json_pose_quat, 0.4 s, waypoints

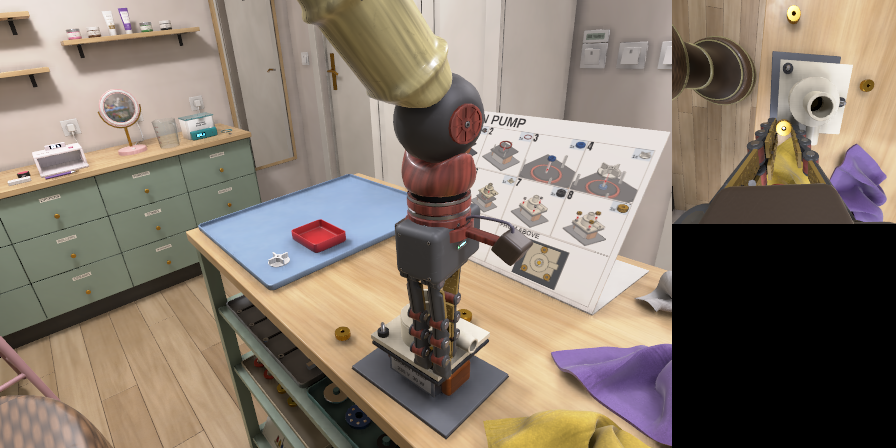R 535 -122 99, 0 0 -100, 99 13 0, 22. Camera 209 -385 466, 54 73 -42, 77 -63 -11
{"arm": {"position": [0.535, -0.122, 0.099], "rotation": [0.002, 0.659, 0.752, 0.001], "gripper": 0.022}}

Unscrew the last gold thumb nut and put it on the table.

{"arm": {"position": [0.531, -0.125, 0.100], "rotation": [0.003, 0.781, 0.624, 0.002], "gripper": 0.032}}
